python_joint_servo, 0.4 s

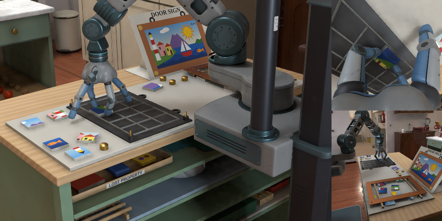R joints 4 -39 37 102 0 41 36, 552 222 834, 0 1 -100, 100 0 0, 51, tips 0 -34 157, 107 0 151, 0 37 157, -107 0 151. Torso joints 590. Base. Camera -838 1086 1493, 72 -58 -38, -64 -77 -2
arm.servo_j([0.061, -0.676, 0.646, 1.786, -0.006, 0.707, 0.622])
arm.gripper.move(0.051)
arm.move_thumb(0.000, -0.034, 0.157)
arm.move_index(0.107, 0.000, 0.151)
arm.move_middle(0.000, 0.037, 0.157)
arm.move_ring(-0.107, 0.000, 0.151)
torso.move(0.590)
base.move(0.000, 0.000, 0.000)

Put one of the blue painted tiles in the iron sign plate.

arm.servo_j([0.061, -0.676, 0.649, 1.786, -0.006, 0.705, 0.622])
arm.gripper.move(0.056)
arm.move_thumb(0.000, -0.037, 0.157)
arm.move_index(0.110, 0.000, 0.149)
arm.move_middle(0.000, 0.040, 0.157)
arm.move_ring(-0.110, 0.000, 0.149)
